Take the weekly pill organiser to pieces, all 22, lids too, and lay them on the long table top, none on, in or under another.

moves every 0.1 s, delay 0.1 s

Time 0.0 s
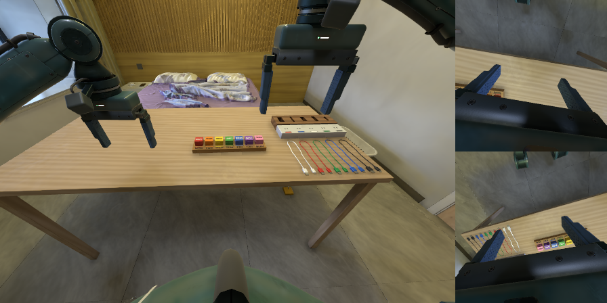C540 R535533318501600500400501502110e596512292 L439560327500600500400500501110e386537284 E501539

hold
R500498500 L500498500
R500493500e500493500 L500493500e500493500
R500486500e500485500 L500485500e500485500
R500479500e500480500 L500479500e500480500
R500475500e499477500 L500475500e501477501
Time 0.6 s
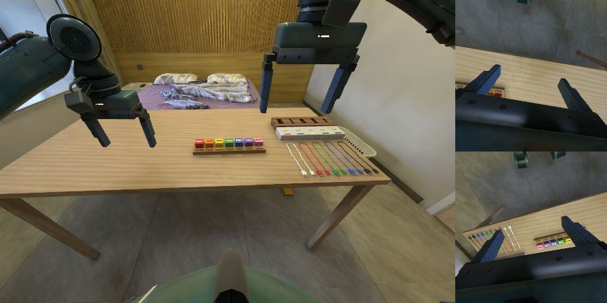C540 R535532318501600500400501502110e596513292 L439559327500600500400500501110e387538284 E501539

R500475500e499477500 L500475500e501477501
R500477500e499478500 L500477500e501478501
R500479500e500479500 L500479500e500479500
R500480500e500479500 L500480500e500479500
R500480500e500480500 L500480500e500480500
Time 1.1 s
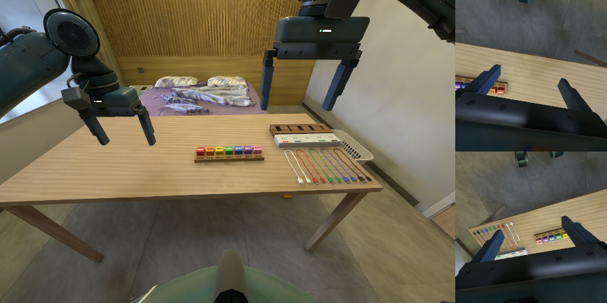C540 R535531318501600500400501502110e595512292 L439558327500600500400500501110e387538284 E501539

R500481500e500481500 L500481500e500481500
R500481500e500481500 L500481500e500481500
R500481500e500481500 L500481500e500481500
R500482500e500481500 L500482500e500481500
R500485500e501482500 L500485500e499482499
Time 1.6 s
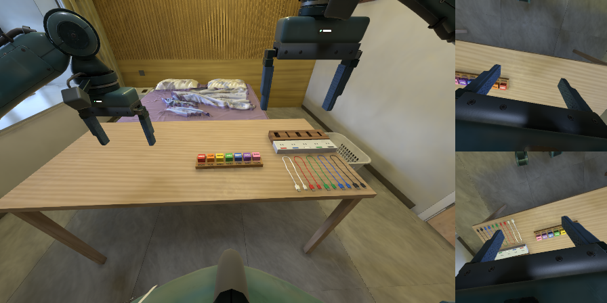C540 R535531318501600500400501502110e595512292 L439558327500600500400500501110e387538285 E501539

R500490500e502487500 L500491500e498486498
L500497500
hold
hold
hold
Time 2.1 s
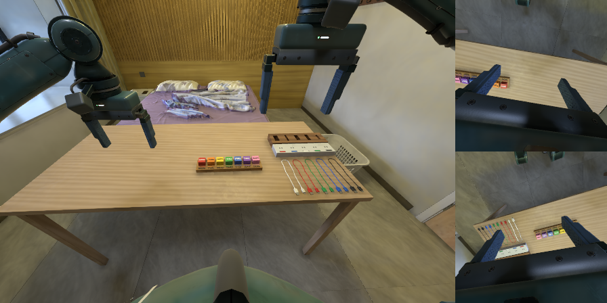C540 R535532318501600500400501502110e596512292 L439560327500600500400500501110e386537284 E501539

hold
B502501500
B509503501
B521507503
B534511505
B544515506
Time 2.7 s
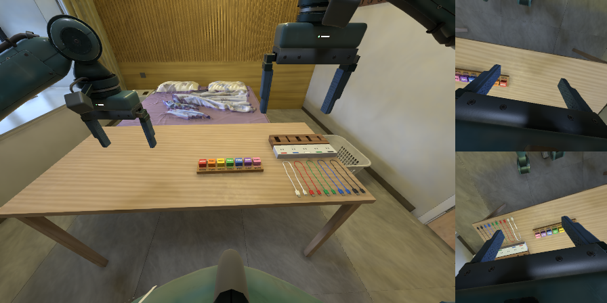C540 R535532318501600501400501502110e596512292 L439559327500600500400500501110e386537285 E501539

B552517506
B557519507
B559520508
B557520508
B553518507
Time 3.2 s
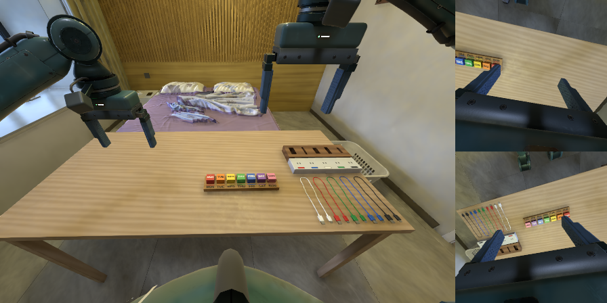C540 R535532318501600501400501502110e596512291 L439560327500600500400500501110e386537284 E501539

B547516506
B539513505
B529509503
B516505502
hold
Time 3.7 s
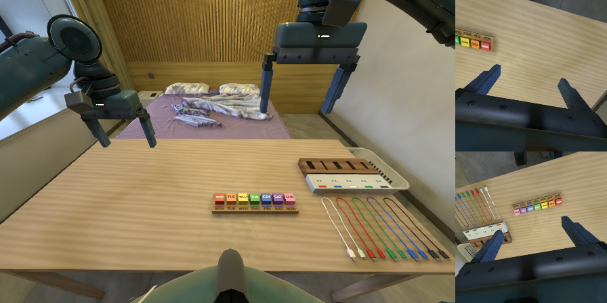C540 R535532318501600500400501502110e596511291 L439560327500600499400500501110e387537284 E501539

hold
hold
hold
hold
hold
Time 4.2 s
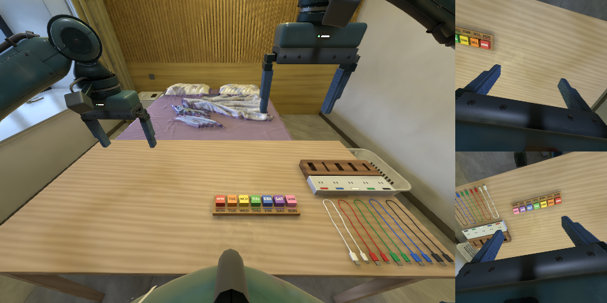C540 R535532318501600500400501502110e596512292 L439560327500600500400500501110e386537284 E501539

hold
E500504
E498519
E496535
E496539
E497528
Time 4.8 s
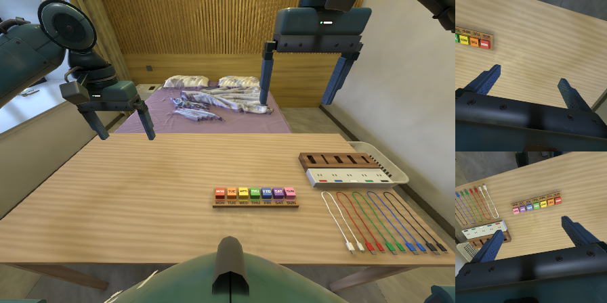C543 R534531319501600501400501501110e595510293 L438558327500600500400500501110e386535284 E501542

hold
hold
hold
hold
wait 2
R493515503500508500460e500497498 L502509496497493497460e495498495
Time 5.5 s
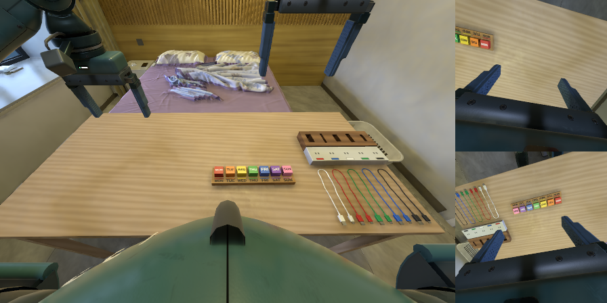C549 R533528320501600501400501500110e595508295 L437556328500600500400500500110e386533284 E500548

R486531506500516500460e499494497 L503518492494486494460e491496489
R483536507500518500460e497495499 L502521491493484493460e490498487
R483536506500519500460e494501504 L503520491494484493460e491503489
R484536507500519500462e493507508 L504520492494484493464
R484537507500519501500e492510509 L504521492493484493500
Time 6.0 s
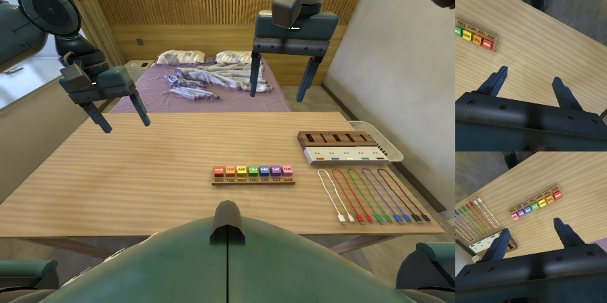C549 R527543323501600500403501526078e593506295 L438564324510599492403508477082e382533279 E500548

R483537507500519501500 L504521492493484493500
R483536507500518500500 L504520492493484493500
R483535507500518500500 L504519492493484493500
R484536507500519500500 L504520492494484493500
R484536507500519500500 L504520493494484494500
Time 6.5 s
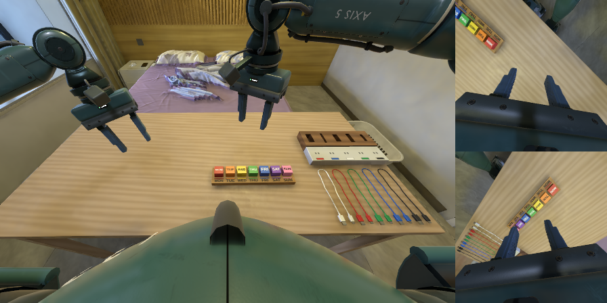C549 R518563327501600500419501558049e587512300 L441576320527595484416515447055e377538273 E500548

R483536507501518501500e486519511 L503520493493484493500
R483536507501518501500e486519510 L504519493493484493500
R484536507500519500500 L504519493494484493500
R484536506500519500500 L504520493494484493500
R483536506500519500500 L503520493493484493500
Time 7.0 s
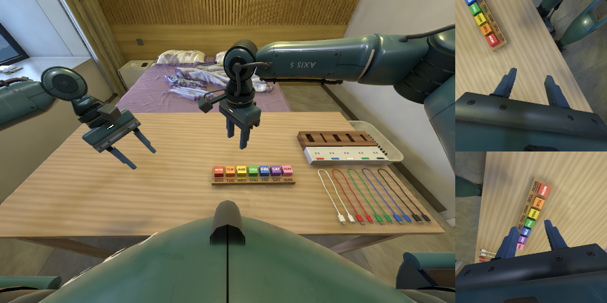C549 R509583331501600500445501583049e578522306 L443586316543589484439516423055e373543265 E500548

R483536507500518501500 L503519494493484493500
R484536507500518501500 L503519494493484493500
R484536507501519500500 L503520494493484494500
R483536507501519500500 L504520494494484494500
R484535507500518500500 L504519494494484493500
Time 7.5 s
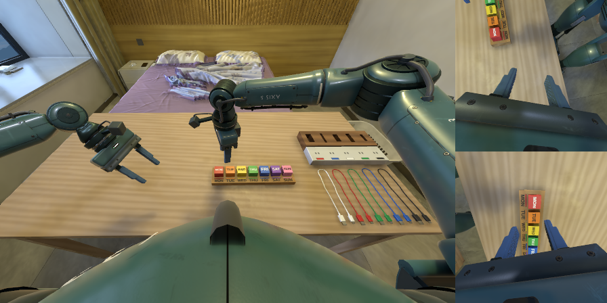C549 R499603335500600500478500597049e568532310 L444598312558580489467510406055e370545257 E500548

R485531506500516500500 L503519494494484493500
R491519503501509501500 L503519495494484493500
R497506501501503501500 L502518495494485494500
L501511496496491496500
hold
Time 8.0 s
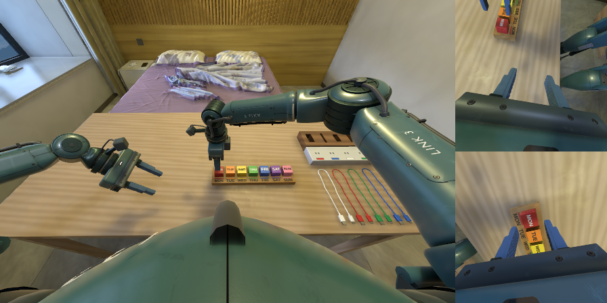C549 R494616337500600500500500600049e560540311 L446608309570572499497501400055e369546250 E500548

hold
hold
R501517498
R501533497500499500500
R501529497
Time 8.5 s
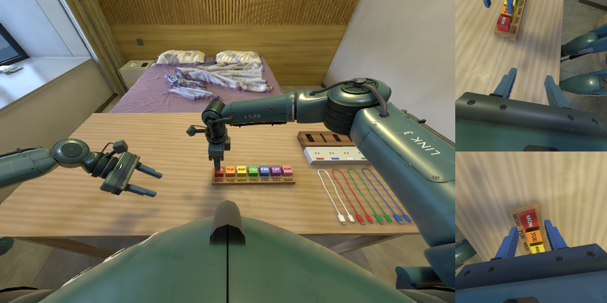C549 R494619337500600501500499600049e560541311 L446609309571571500500500400055e369546249 E500548

R501514499
R500505500
hold
hold
R500499500500500500460
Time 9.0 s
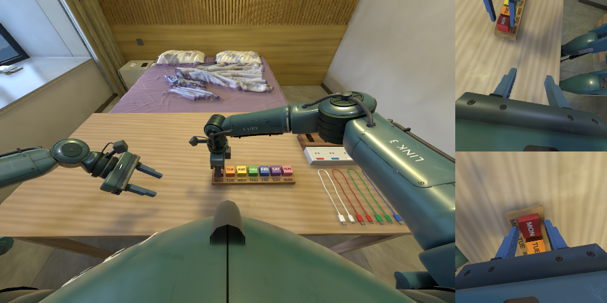C549 R494627337500600500499500600049e559546310 L446609309571571500500500400055e369546249 E500548

R500499500500500500460
R500500500500500500460
R500500500500500500460
hold
hold
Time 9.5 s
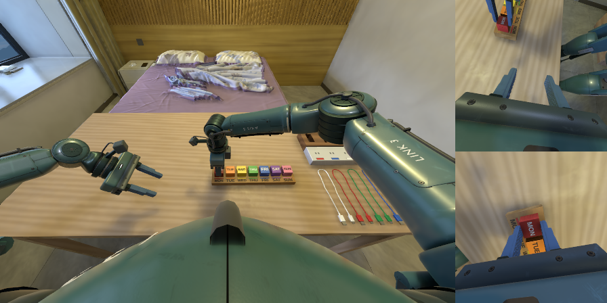C549 R494627337500600500499500600035e559546310 L446609309571571500500500400055e369546249 E500548

hold
R500498500
R500494500
R500487500
R498481498500500501500
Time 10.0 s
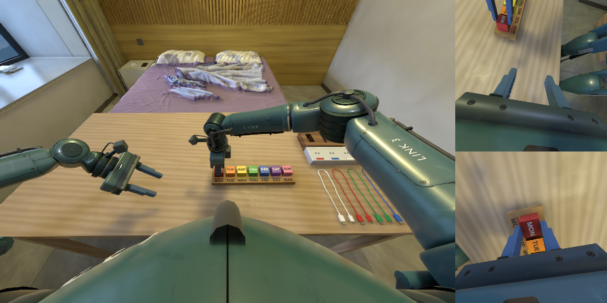C549 R494625336500600500499500600035e559545310 L446609309571571500500500400055e369546249 E500548

R489475491499500506500
R479473483499500512500e512489500
R476482481500500516500e516495499
R477492482500501518500
R476497480499501518500
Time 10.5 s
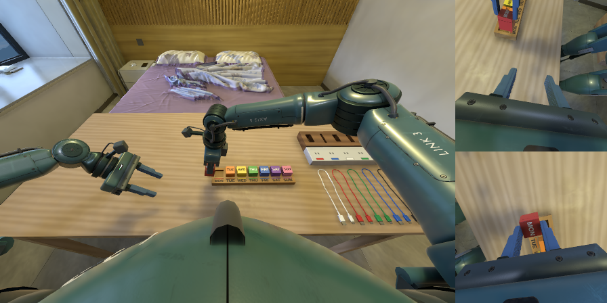C549 R485615330481598501499499600035e565541311 L446610309571571500500500400055e369546249 E500548

R473498478499500518500
R472498477500500518500
R472498477500500518500
R473498477500500517500
R473497477499500517500
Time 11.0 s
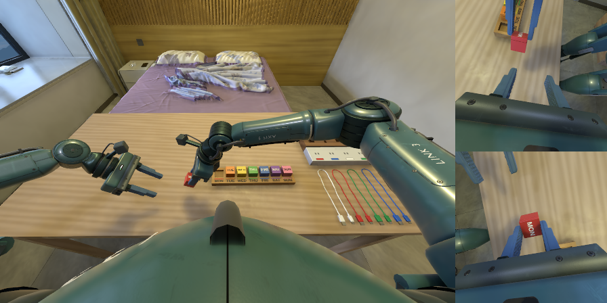C549 R470614318449586500500500600035e570548309 L446610309571571500500500400055e369546249 E500548

R473497477499500518500
R475497479500500516500
R485498487500500510500
hold
hold
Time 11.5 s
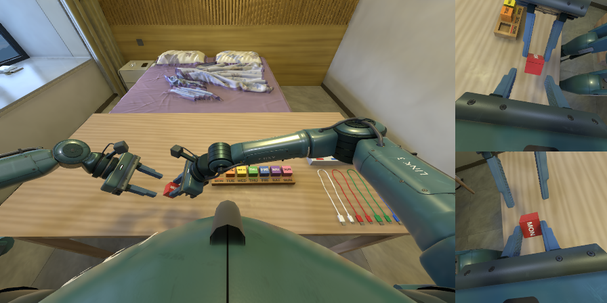C549 R459612308429571500500500600035e571558307 L446610309571571500500500400055e369546249 E500548

hold
hold
R500500500 L517515498
L531528496
L526524497
L513513499
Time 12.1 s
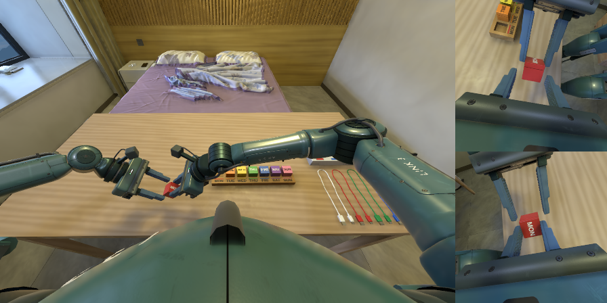C549 R459612308429571500500500600035e571559307 L453616308571571500500500400055e370550253 E500548

L505506500
hold
hold
L500499500500500500460
L500499500500500500460
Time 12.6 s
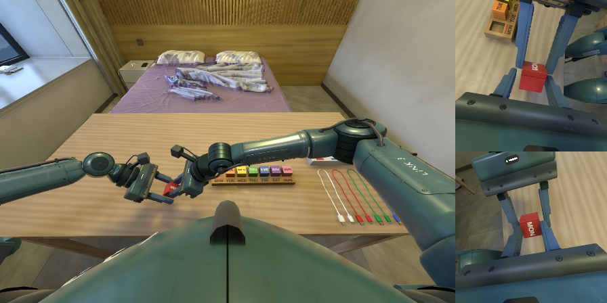C549 R459612308429571500500500600035e571559307 L457620308571571500500500400055e371552256 E500548

L500500500500500500460
L500500500500500500460
hold
hold
R501499500
R505496500e505494501
